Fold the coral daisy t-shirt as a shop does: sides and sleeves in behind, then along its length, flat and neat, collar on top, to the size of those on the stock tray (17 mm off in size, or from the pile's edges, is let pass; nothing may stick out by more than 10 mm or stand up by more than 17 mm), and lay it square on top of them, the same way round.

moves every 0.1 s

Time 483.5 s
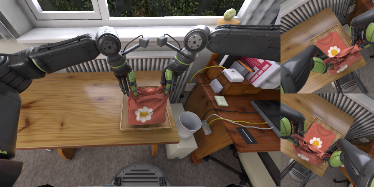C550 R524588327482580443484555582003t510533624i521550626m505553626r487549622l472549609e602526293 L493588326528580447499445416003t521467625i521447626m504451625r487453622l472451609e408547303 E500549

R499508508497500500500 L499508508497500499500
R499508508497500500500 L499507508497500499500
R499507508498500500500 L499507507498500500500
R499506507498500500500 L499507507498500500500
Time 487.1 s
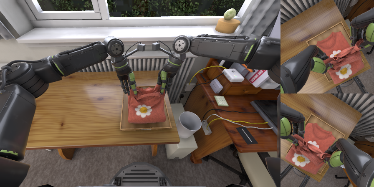C550 R522599338483571432484566573003t510533624i521550626m505552626r487549622l472549609e593535302 L492599337529571436498434425003t521467625i521447626m504451625r487453622l472451609e414554306 E500549

R499505506497500500500 L499506506496500500500
R499505506496500500500 L499505507496500499500
R499506507496500500500 L499506507496500499500
R499506507496500499500 L498506507496500500500
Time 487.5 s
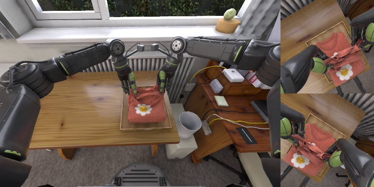C550 R522602342483567428485571569003t510533624i521550625m505552626r487549622l472549609e589538304 L491602341530567432498429429003t521467625i521447626m504452625r487453622l472451609e416555307 E500549

R499505507496500499500 L498505507496500500500
R499505507497500500500 L499505506497500499500
R499504506497500500500e488504506 L499504505497500499500
R499504505497500500500 L499503505497500500500
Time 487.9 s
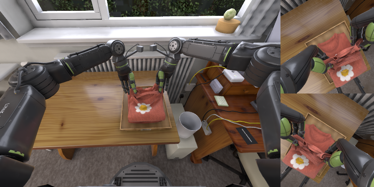C550 R521605345483563424485574565003t510533624i521550625m505552626r487549622l472549609e584541307 L491605344530563428497426433003t521467625i521447626m504452625r487453622l472451609e419557308 E500549

R500503504497500500500 L499503504497500500500
R500502503498500499500 L499503503498500500500
R500500501499500499500 L499501501499500500500
L500499499
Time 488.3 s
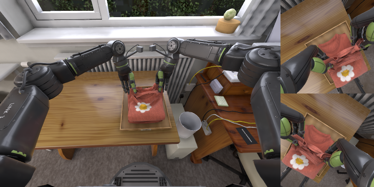C550 R521606346484561422486576563003t510533624i521550625m505552626r487549622l472549609e581542308 L490606345530561427497424435003t521467625i521447626m504452625r487453622l472451609e422558308 E500549

hold
R500499499
Rt510545477m500487493r500498499 Lt500455476i496528485
R500499500t508532487i498488494m499498497r499507501l497508502 L499499500t498468486i498515493m500499498r499491502l497492502
R500499500501500500500t505502498i500515502m500517500r499524502l497521503 L499499501501500500500t495498498i500490500m500484501r498475502l497477502
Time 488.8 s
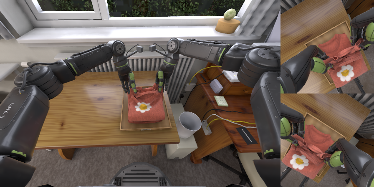C550 R521606346484561423486576563003t510533624i521550626m503553625r487551623l471551610e581542308 L490606345530561427497424435004t521467625i521446627m504450625r487451622l471449610e422558308 E500549

R500498500502500500500t505478500i501533501m500528500r500531500l499531501 Lt494522500i500473500m500466502r500468501l501468500
R500498500t505471501i501530499m501523500r501521499l502524499 L500498500502500500500t495529500i501475499m501471500r501475498l503474498
R500498501502500501500t502475500i500522497m501517500r502509498l502513498 L500498500t497525499i500477497m501480498r502487498l502485498
Rt501491499i500507498m501507499r501506498l502508498 L500498500502500500500t499509499i500491498m500494499r501494498l501494499
